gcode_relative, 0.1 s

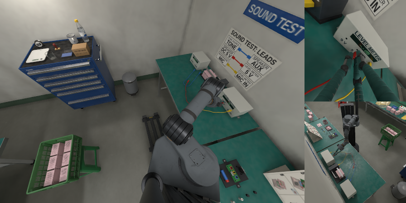R 626 -282 64, 44 -74 -51, 26 -43 86, 15. Base. Camera 6 187 849, 51 14 -85, 26 -97 0

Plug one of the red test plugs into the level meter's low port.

G91 G1 X0.1 Y-1.0 Z0.5 A0.0 B0.0 C0.0 S0.0
